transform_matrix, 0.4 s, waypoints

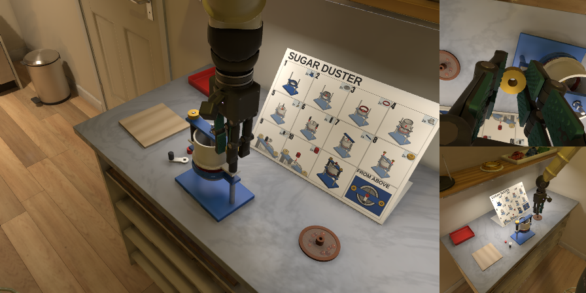R 449 -506 236, 0 0 -100, 56 83 0, 24. Base. Camera -46 -654 680, 72 25 -65, 33 -94 0
matrix: -0.828 0.561 0.001 0.449 0.561 0.828 -0.004 -0.506 -0.003 -0.003 -1.000 0.236; gripper: 0.024
base: 0.000 0.000 0.000

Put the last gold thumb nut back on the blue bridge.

matrix: -0.996 -0.087 0.005 0.491 -0.087 0.996 0.003 -0.496 -0.005 0.002 -1.000 0.238; gripper: 0.014
